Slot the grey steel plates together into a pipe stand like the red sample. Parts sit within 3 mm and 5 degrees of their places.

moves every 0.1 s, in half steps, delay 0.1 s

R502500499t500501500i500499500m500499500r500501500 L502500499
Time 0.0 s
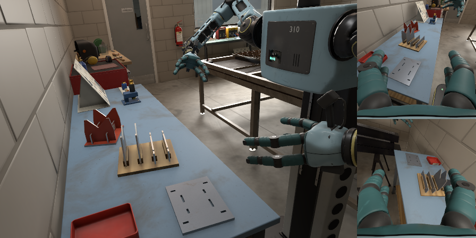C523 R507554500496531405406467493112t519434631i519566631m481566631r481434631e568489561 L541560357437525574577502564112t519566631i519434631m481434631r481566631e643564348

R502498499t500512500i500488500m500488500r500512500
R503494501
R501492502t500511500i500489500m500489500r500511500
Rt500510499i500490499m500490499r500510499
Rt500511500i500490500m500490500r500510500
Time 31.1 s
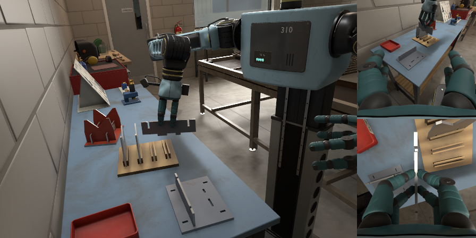C523 R484573417480598492499508600000t519492629i519507630m481507631r481493631e478527496 L564560353417525549551502586112t519566631i519434631m481434631r481566631e663564378

R524498471502454499500
R524496471500452500500
R524496471500452500500
R524496471500452500500
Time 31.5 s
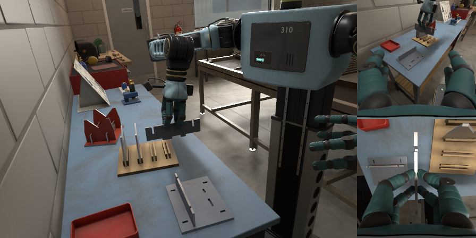C523 R488573412483598487472507596000t519492629i519507630m481507631r481493631e478527493 L564560353417525549551502586112t519566631i519434631m481434631r481566631e663564378

R524498471500452500500
R524498471500452500500
R522498472500452500500
R524496471500452500500
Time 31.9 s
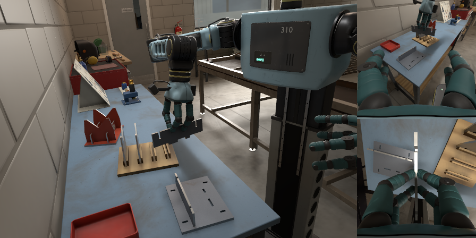C523 R492573406487598484446507584000t519492629i519507630m481507631r481493631e478527489 L564560353417525549551502586112t519566631i519434631m481434631r481566631e663564378

R525496472500452500500
R525496472500452500500
R524498471500454500500
R522498472498454501500
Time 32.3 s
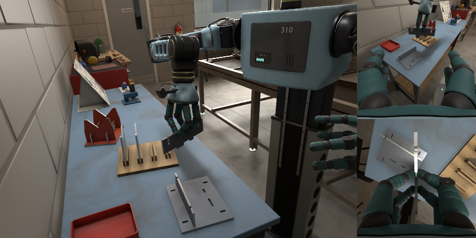C523 R496573401492598481425506566000t519492629i519507630m481507631r481493631e479527485 L564560353417525549551502586112t519566631i519434631m481434631r481566631e663564378

R522498472498452501500
R522498472498452501500
R524500471500452500500
R524506471500452500500
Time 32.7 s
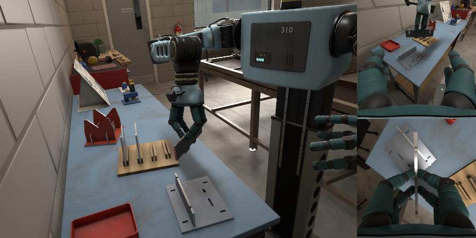C523 R500573395497598480410506542000t519492629i519507630m481507631r481493631e480527480 L564560353417525549551502586112t519566631i519434631m481434631r481566631e663564378

R524514471500452500500
R524526471498452501500
R524538471498454501500
R522548472498454501500
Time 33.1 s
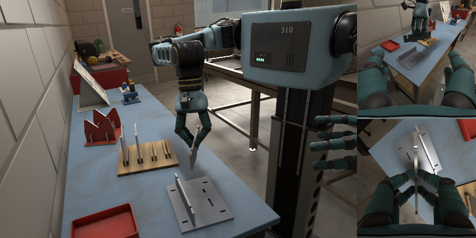C523 R504576389502598480401505515000t519492629i519507630m481507631r481493631e482528475 L564560353417525549551502586112t519566631i519434631m481434631r481566631e663564378

R522558472498452501500
R522564472498452501500
R522568472498454501500i499465473m499462469r499537470
R519574478498462501500
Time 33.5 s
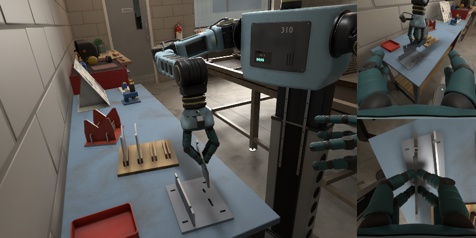C523 R507587384507598481401505487000t519492629i519507630m481507631r481493631e485532469 L564560353417525549551502586112t519566631i519434631m481434631r481566631e663564378

R515578486498472501500
R508572495
R503560501
R502536503
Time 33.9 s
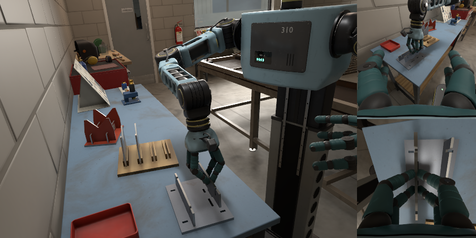C523 R510599381510598482404504472000t519492629i519507630m481507631r481493631e488537465 L564560353417525549551502586112t519566631i519434631m481434631r481566631e663564378

hold
R499502503
hold
R499498503
hold
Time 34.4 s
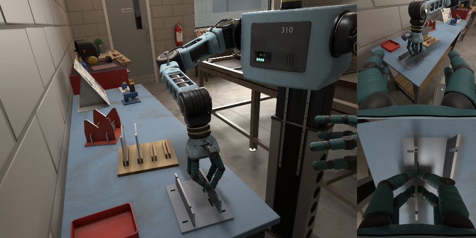C523 R510603381510598482404504472000t519492629i519507630m481507631r481493631e489540465 L564560353417524549551502586112t519566631i519434631m481434631r481566631e663564378

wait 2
R501500502499500503500
R501502502t501521488i499465473m499462469r499537470
R501506502500500504500
R501508502499502503500
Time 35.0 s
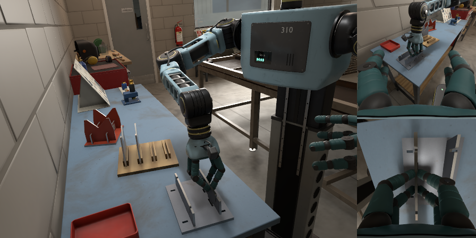C523 R510604381508598482404503472000t519492629i519507630m481507631r481493631e489540465 L564560353417524549551502586112t519566631i519434631m481434631r481566631e663564378

R501508502
R502508503
R500508504
R500508504
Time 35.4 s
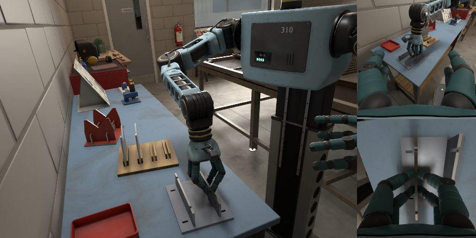C523 R510606380507598482404502473000t519492629i519507630m481507631r481493631e489540465 L564560353417525549551502586112t519566631i519434631m481434631r481566631e663564378

R499508503
R501508502
hold
hold
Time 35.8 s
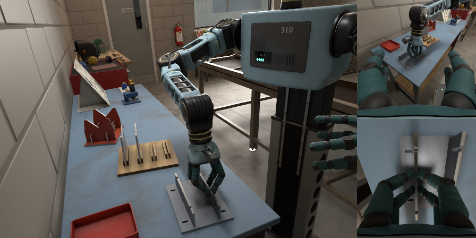C523 R510607381507598482404502473000t519492629i519507630m481507631r481493631e490541465 L564560353417525549551502586112t519566631i519434631m481434631r481566631e663564378

hold
Rt500516491i499472481m499469478r499530479
Rt500506497i500490495m500488494r500511494
Rt500499500i500501500m500501500r500499500
R502496503t500497500i500503500m500503500r500497500
R502478503t500495500i500504500m500505500r500496500
R499454506
R492418510t500498500
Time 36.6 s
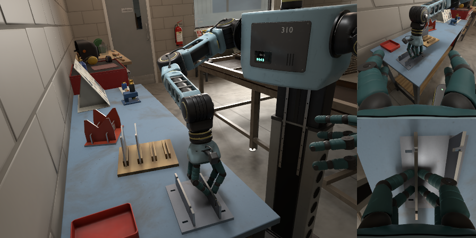C523 R510607381507598482404502473005t519489630i519510631m481510631r481489631e490541465 L564560353417524549551502586112t519566631i519434631m481434631r481566631e663564378

R484394520497500499500i500503500m500504500r500497500
R470380531t500499501i500503500r500497500
R455382545496502498500i500503500
R438396563494502499500t500498501
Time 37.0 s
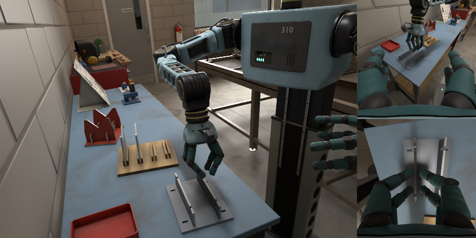C523 R508591383507598480404502473010t519487630i519513631m481514631r481486631e486534468 L564560353417524550551502586112t519566631i519434631m481434631r481566631e663564378

R425416576493504497500
R412444589492504498500
R405466596492504498500
R401484601492504498500i500501501
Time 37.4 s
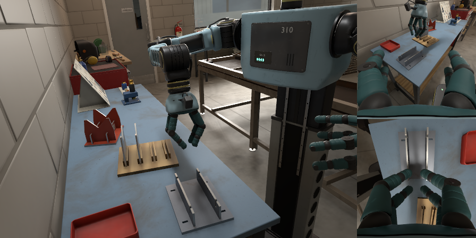C523 R496576394508597476403501475014t519485631i519515631m481515631r481485631e479528483 L564560353417524550551502586112t519566631i519434631m481434631r481566631e663564378

R401494601492504498500
R399498602492504498500t499500500
R399500602490504499500
R401500601490504499500
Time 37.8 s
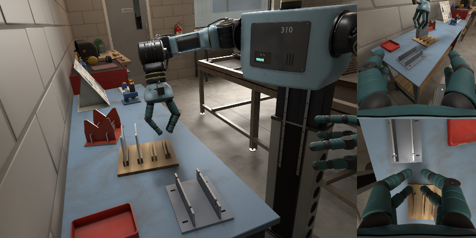C523 R480574410508595470403501477015t519485631i519516631m481515631r481485631e478528503 L564560353417524549551502586112t519566631i519434631m481434631r481566631e663564378

R404500602490504499500
R404504599490504499500e523490580
R408512594492504498500e524490570
R431528570
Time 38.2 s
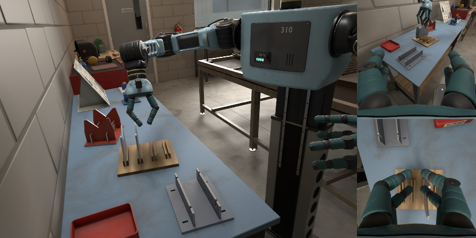C523 R463574427508593464402500479015t518485631i519516631m481515631r481485631e481527520 L564560353417525549551502586112t519566631i519434631m481434631r481566631e663564378

R460540545497502499500
R483534518
hold
hold
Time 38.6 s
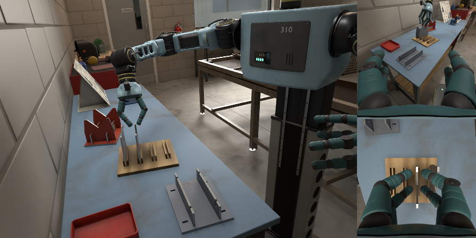C523 R454580436509592461402501480015t518485631i519516632m481515631r481485631e484527526 L564560354417525549551502586112t519566631i519434631m481434631r481566631e663564378

hold
hold
hold
R503518501501500502500
R504536500
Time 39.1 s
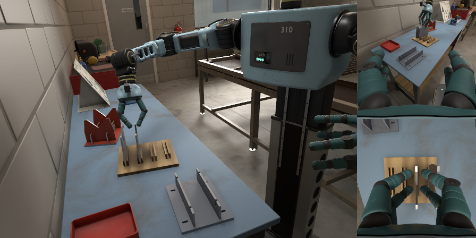C523 R453580436508592461402500480015t518485631i519516632m481515631r481485631e484528526 L564560353417525549551502586112t519566631i519434631m481434631r481566631e663564378

R504558500
R503566501
R501564502
R502552503
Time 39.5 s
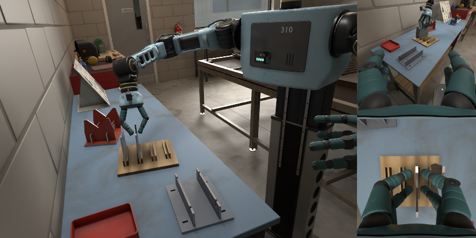C523 R454588436508592462402500480015t518485631i519516632m481515631r481485631e484530525 L564560353417525549551502586112t519566631i519434631m481434631r481566631e663564378

R502534503
hold
hold
hold
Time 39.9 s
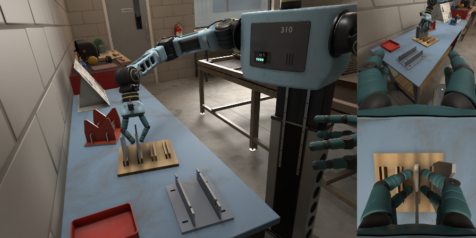C523 R454595436508592462402500480015t518485631i519516632m481515631r481485631e484532524 L564560353417525549551502586112t519566631i519434631m481434631r481566631e663564378

hold
R502500499498500501500t500504501i500494500m500495500r500504501
hold
R502502499t500505500i500494500m500495500r500505500
Rt500506500i500494500m500495500r500506500
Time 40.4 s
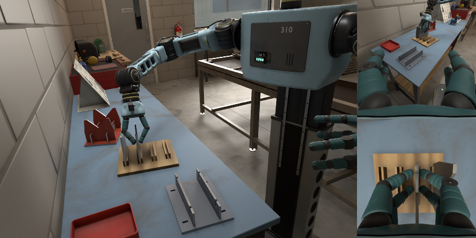C523 R454596436507592461402500480007t518488632i519511632m481512631r481488632e484532524 L564560353417525549551502586112t519566631i519434631m481434631r481566631e663564378

Rt500506500i500494500m500495500r500506500
Rt500503500i500497500m500495500r500506500
R501500502t500506497i500490495m500491496r500508496
Rt500516491i500474485m500476486r500523486
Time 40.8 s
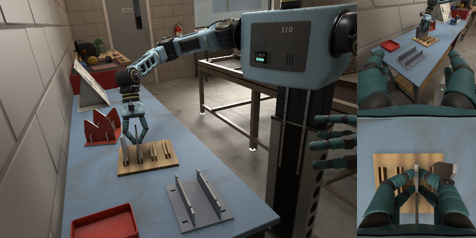C523 R454596436507592461402499480002t518491632i519509633m481509632r481491632e484532524 L564560353417525549551502586112t519566631i519434631m481434631r481566631e663564378

Rt500524484i500463472m500464473r500535473
Rt500526482i500461469m500463470r500537470
Rt500525483m500463471r500536471
R501498502t500524484r500536472
R501488502
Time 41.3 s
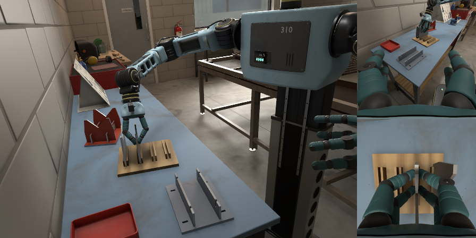C523 R454596436507592461402499480000t518493630i519507631m481507631r481493631e484532524 L564560353417525549551502586112t519566631i519434631m481434631r481566631e663564378

R501468502
R502438499
R503408498500502500500
R515400486500510500500
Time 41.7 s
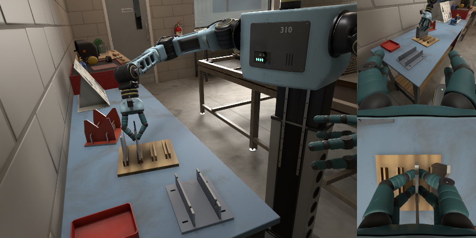C523 R454591436507592461402499480000t518493630i519507631m481507631r481493631e484531525 L563560353417525549551502586112t519566631i519434631m481434631r481566631e663564378

R530412462500524500500
R544440439500536500500
R553468423500544500500e482494452
R557486419500548500500e481500444
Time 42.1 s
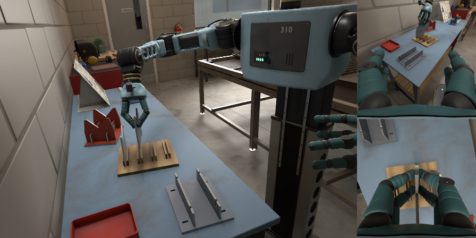C523 R458578429502592461400499494000t518493630i519507631m481507631r481493631e483528524 L564560354417525549551502586112t519566631i519434631m481434631r481566631e663564378

R558492420500548500500e481500436
R559494422500548500500
R559496422500548500500
R558496420498550501500
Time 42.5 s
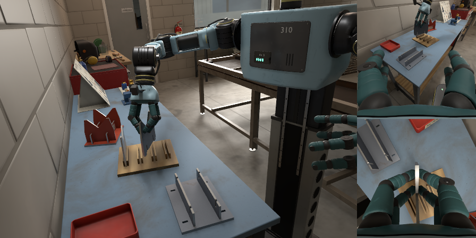C523 R467577415491592462403500522000t518493630i519507631m481507631r481493631e480528514 L564560353417525549551502586112t519566631i519434631m481434631r481566631e663564378

R557496419498550501500
R558496420500550500500
R558496420500548500500
R558496420500548500500
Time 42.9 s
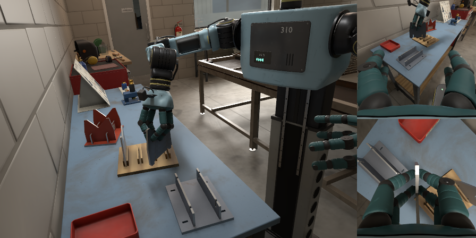C523 R476577401480592466413499549000t518493630i519507631m481507631r481493631e478530498 L564560353417525549551502586112t519566631i519434631m481434631r481566631e663564378

R558496420498548501500t501524486
R558496420498548501500
R557494421498548501500
R557496421500548500500
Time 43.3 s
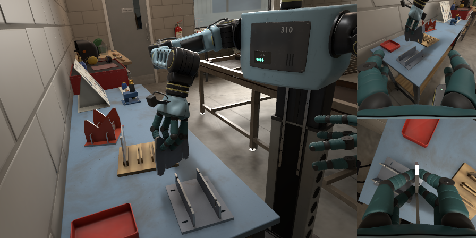C523 R485577387471592473430499571000t519493630i519507631m481507631r481493631e481531479 L564560353417525549551502586112t519566631i519434631m481434631r481566631e663564378

R557496421500550500500
R557496421500550500500
R557496421497548499500
R552504429497544499500
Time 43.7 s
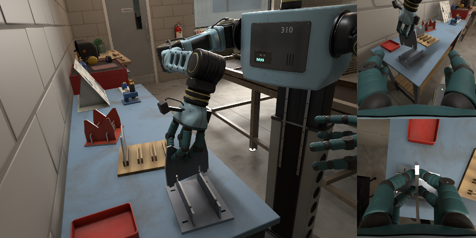C523 R494577373465592483453499589000t519493630i519507631m481507631r481493631e490530459 L564560353417525549551502586112t519566631i519434631m481434631r481566631e663564378

R544520443498536501500
R531536463500524500500
R515548483
R505542497
